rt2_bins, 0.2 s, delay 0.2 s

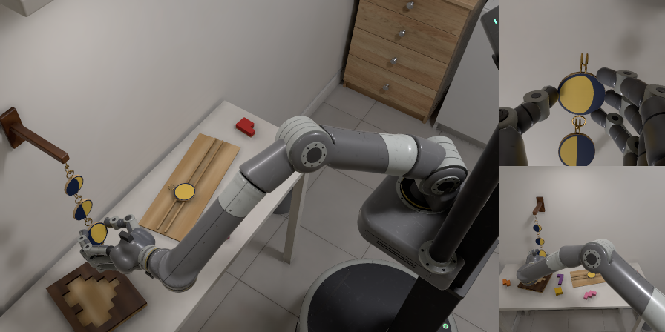R 624 631 247, 94 11 -33, -12 99 -2, 59, tips 0 -43 176, 30 27 178, 0 40 178, -30 24 178. Base. Camera -110 957 1434, 39 -49 -78, -76 -64 2

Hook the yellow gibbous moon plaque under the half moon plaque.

0 133 128 126 130 115 128 181 128 128 128 128 128 128 128 128 128 128 128 128 128 128 128
